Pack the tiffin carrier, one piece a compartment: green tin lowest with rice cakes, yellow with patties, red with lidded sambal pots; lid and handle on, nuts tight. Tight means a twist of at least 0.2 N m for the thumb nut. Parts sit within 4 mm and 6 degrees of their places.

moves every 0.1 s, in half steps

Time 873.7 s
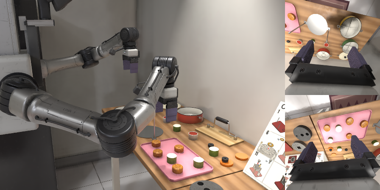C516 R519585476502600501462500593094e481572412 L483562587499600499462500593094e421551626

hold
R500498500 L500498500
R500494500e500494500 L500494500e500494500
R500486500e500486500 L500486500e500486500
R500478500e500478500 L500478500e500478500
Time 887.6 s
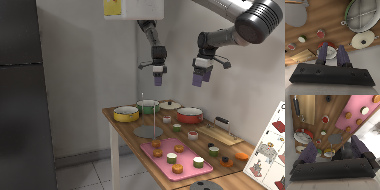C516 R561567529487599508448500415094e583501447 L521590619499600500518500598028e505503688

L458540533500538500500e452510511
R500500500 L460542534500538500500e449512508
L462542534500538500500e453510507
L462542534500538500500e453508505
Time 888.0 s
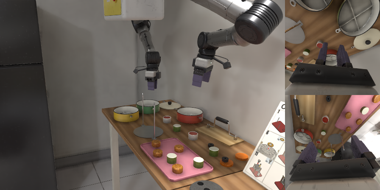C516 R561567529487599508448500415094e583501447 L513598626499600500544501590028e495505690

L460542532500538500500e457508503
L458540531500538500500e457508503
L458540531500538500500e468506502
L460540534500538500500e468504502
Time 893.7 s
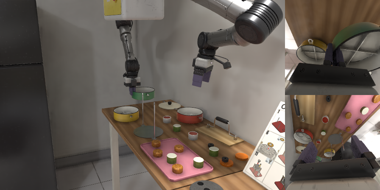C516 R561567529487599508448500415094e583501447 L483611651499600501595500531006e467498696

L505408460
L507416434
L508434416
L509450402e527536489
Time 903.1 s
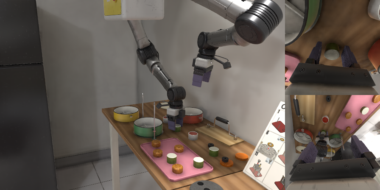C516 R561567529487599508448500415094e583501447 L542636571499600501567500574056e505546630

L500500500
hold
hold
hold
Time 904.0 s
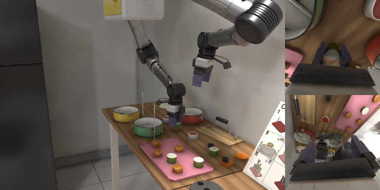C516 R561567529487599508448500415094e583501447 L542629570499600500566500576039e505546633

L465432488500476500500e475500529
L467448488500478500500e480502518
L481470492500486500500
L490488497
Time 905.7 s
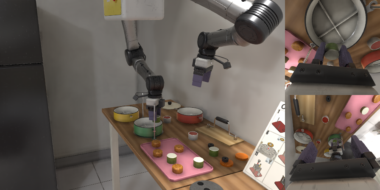C516 R561567529487599508448500415094e583501447 L515619562499600500546500589039e487549635

L500500500
hold
L500502502
L500512502
L498524504
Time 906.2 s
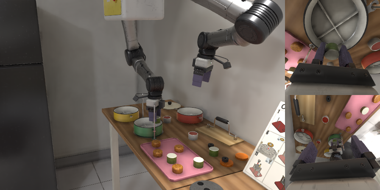C516 R561567529487599508448500415094e583501447 L514621562499600500545500589039e487550635

L498536502
L498542500
L500540498
L500534500
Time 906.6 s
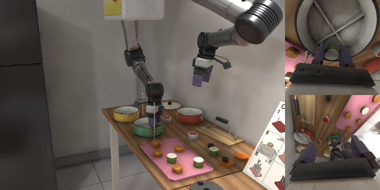C516 R561567529487599508448500415094e583501447 L514629562499600500546500589039e486550632

L500526500
L498520502
L498510500
hold
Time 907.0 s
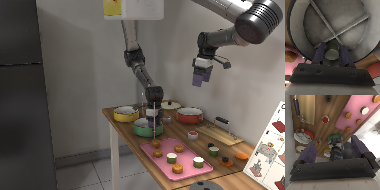C516 R561567529487599508448500415094e583501447 L514633562499600500546500589039e486551630

L500500500
hold
L500500500500500502514
L500500500500500502506
hold
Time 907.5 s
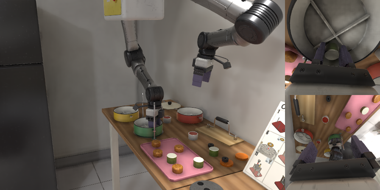C516 R561567529487599508448500415094e583501447 L514633562498600500545501589040e486551630

hold
hold
hold
hold
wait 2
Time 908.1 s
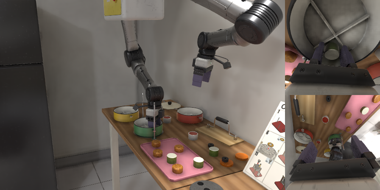C516 R561567529487599508448500415094e583501447 L514633562498600500546501589045e486551630

R508518487498498498462 L500480500
R515540472498498496500 L500458500500502498500
R523564456497498494500 L498440500500508498500e507492527
R530578447495496493500 L496430500500518498500e514490532
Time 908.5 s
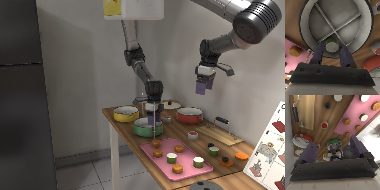C516 R565577522489599506449500414086e580501444 L514624562499600500549500587045e487550633

R533584441495494491500 L500416502498528498500e520486537
R533584439497494492500 L499408506498534498525e524484541
R529588441497496492500 L500412520498536498500e527478547
R530592449497496492500 L500422536498538498500
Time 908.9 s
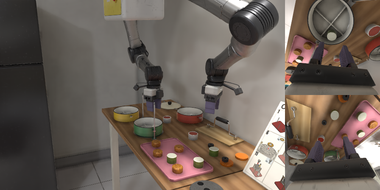C516 R571595510495600502452500412056e577502441 L514606564501600498568500573045e491547642

R525596461497496494500 L504434555498538498500
R522598466496498496500 L504444569498538498500
R517598476498498496500 L507452579498538498500
R511594489 L506456587496536500500
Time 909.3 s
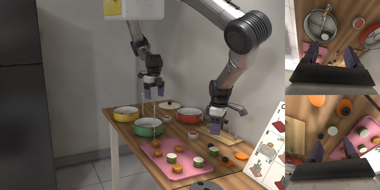C516 R575615504498600501454500411056e575509445 L515594578502600496585500553070e495538657

R504574496 L506456591496536500500
R502550498498500498500 L505456593496536498500e503424593
R500524496 L506454589496538498500e500418587
L506454587496538500500
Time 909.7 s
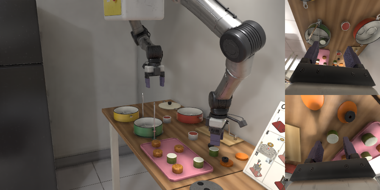C516 R576624503499600500454500411056e574515449 L517585597502600493596500528070e496523676

R500500500 L504454585498536500500
L502456587498536500500
L502456587496536500500
L504456587496536500500
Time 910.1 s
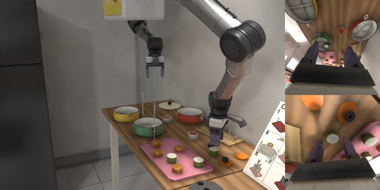C516 R576625503499600500454500411056e573515449 L517575614500599490600500503070e490505691

L506458587496536502500
L504460585496534502500
L504468571498528500500
L500476550498520500500
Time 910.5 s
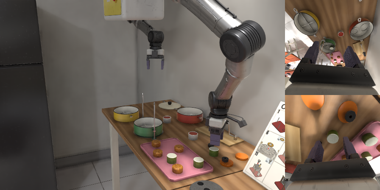C516 R575625503499600500454500411056e574515449 L518568630498599488598500481070e481488699

L501488524
L501496508500504500500
hold
hold
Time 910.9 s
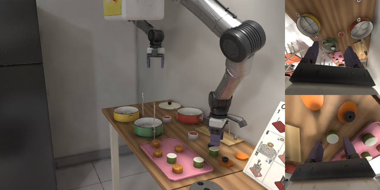C516 R576624503499600500454500411056e574515449 L518567632497599487597500478070e479485701

R500518502
R500534504
R497546506 L500500502
R498546504
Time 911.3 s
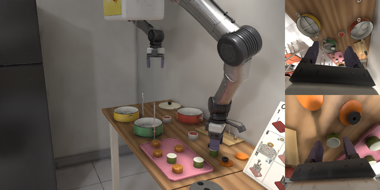C516 R576632504499600500454500411056e573519453 L518567632497599488597500478070e479485701

R498542500
R500530500
R502516500
hold
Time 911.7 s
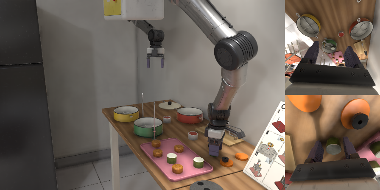C516 R575637504499600500454500411056e572523457 L518567632497599488597500478070e479485701

R500500498
R500500498500500500480
hold
hold
hold
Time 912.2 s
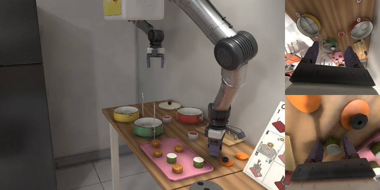C516 R575637504498600500454500411056e572523457 L518567632497599488597500478070e479485701

hold
hold
hold
hold
R500496500500500500497
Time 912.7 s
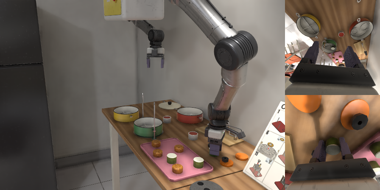C516 R575637504499600500454500411038e572523457 L518567632497599488597500478070e479485701

R498478502
R496456504
R485436512
R471428521
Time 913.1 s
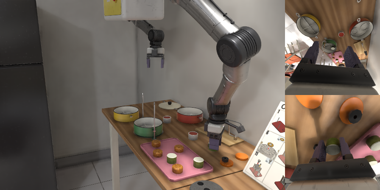C516 R574629505499600500454500411038e572519452 L518567632497599488597500478070e479485701

R469438525
R478456520
R489478511
hold
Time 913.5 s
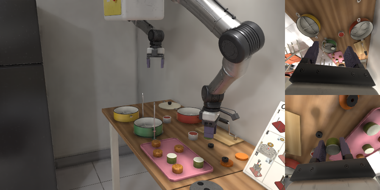C516 R570619509499600500454500411038e573516449 L518567632497599488597500478070e479485701

hold
hold
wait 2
R498474502e509484493
R496446504
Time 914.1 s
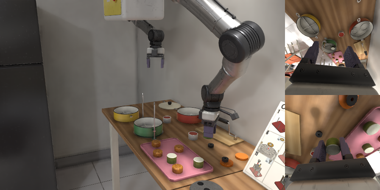C516 R569618509498600500454500411038e573515449 L518567632497599488597500478070e479485701

R486418513
R471408527
R448418546
R433436559
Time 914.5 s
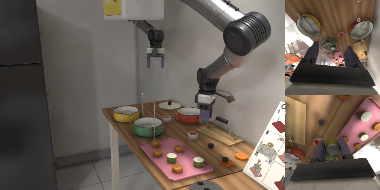C516 R564600514499600500454500411038e574510445 L518567632497599488597500478070e479485701

R420460567
R415474571
R413482573
R415484573
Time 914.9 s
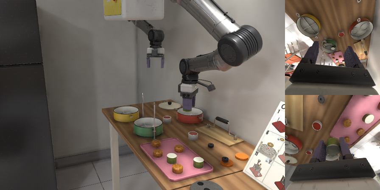C516 R547594529499600500454500411038e573521455 L518567632497599488597500478070e479485700

R413484575e481566578
R413486577e476564586
R411486574
R409486572
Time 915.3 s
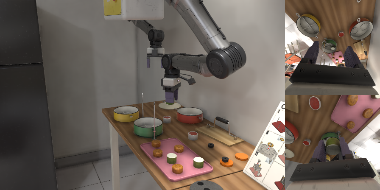C516 R529591544499600500454500411038e568534472 L519567632497599488597500478070e479485700

R410484568
R409484570
R409488570
R412498568
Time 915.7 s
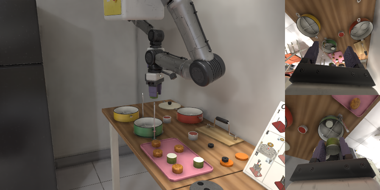C516 R511588559499600500454499411038e556545490 L518567632497599488597500478070e479485700

R422524564
R435554555
R458582535
R480600518
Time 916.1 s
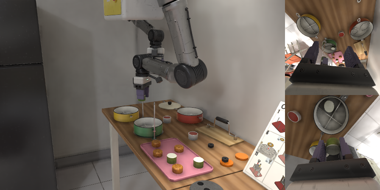C516 R498597571499600500454499411038e545550503 L518567632497599488597500478070e479485700

R494608501
R500602496
R500580496
R502556496
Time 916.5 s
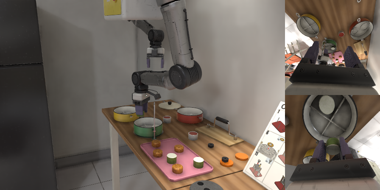C516 R497618571499600500454499411038e540551504 L518567632497599488597500478070e479485700

R502528498
R502510498
hold
hold
R500512500
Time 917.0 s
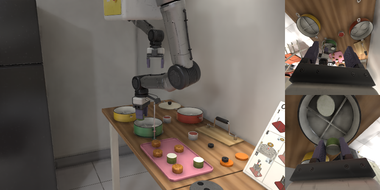C516 R497621571499600500454500411038e539551504 L518567632497599488597500478070e479485700

R502526500
R500536500
R498538502
R498536502
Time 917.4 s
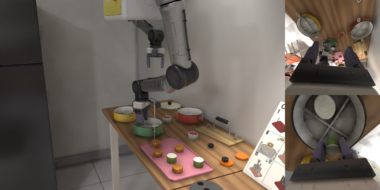C516 R497628571499600500454500411038e538551506 L518567632497599488597500478070e479485700

R500532500
R502528498
R502522500
R500512502
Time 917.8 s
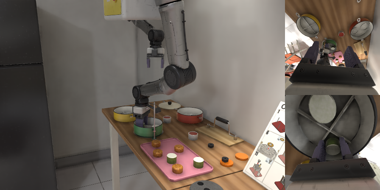C516 R497634571499600500454499411038e536552507 L518567632497599488597500478070e479485700

hold
R500500500
hold
R500500500500500500506
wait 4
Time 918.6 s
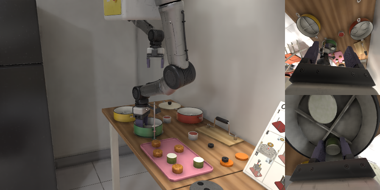C516 R497634571499600500454500411044e535552507 L518567632497599488597500478070e479485700

hold
hold
hold
R500480500e514498498
R498456500
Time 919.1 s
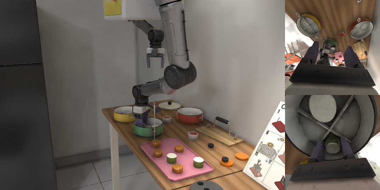C516 R497632571498600500454500411044e536552507 L518567632497599488597500478070e479485700

R500432500
R498418498
R502404498
R504394496
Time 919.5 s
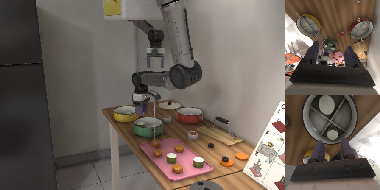C516 R497614571498600501454500411044e541551504 L518567632497599488597500478070e479485701

R507390491500502500500
R510394479500506500512
R519408454498512500500
R526426429498520500500e528488435
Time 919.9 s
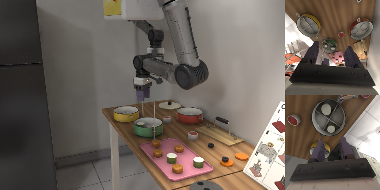C516 R500593564498600501449500414044e546550498 L518567632497599488597500478070e479485700

R535454409500526500500
R541478402500528500500
R542492396498530500500
R540498396498530500500
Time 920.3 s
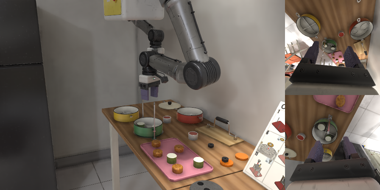C516 R507588544498600501433500426056e551545477 L518567632497599488597500478070e479485701

R538500396500530500500
R540500394500530500500
R540500394500530500500
R542502394500528500500
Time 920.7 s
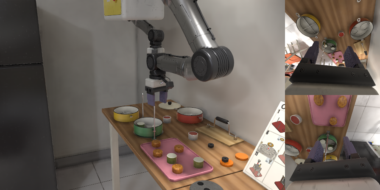C516 R515588523498600502419500442056e553532453 L518567632497599487597500478070e479485701

R542510396498528500500e515414403
R542522396498528500500e512412415
R539540402500528498500e506422430
R535556407500526500500
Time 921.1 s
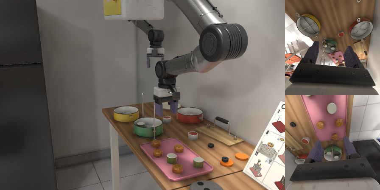C516 R524594502499600501409500459056e555515435 L518567632497599487597500478070e479485701

R527574425500520500500
R521588442500516500500
R512598461500510500500
R507598477500506500500
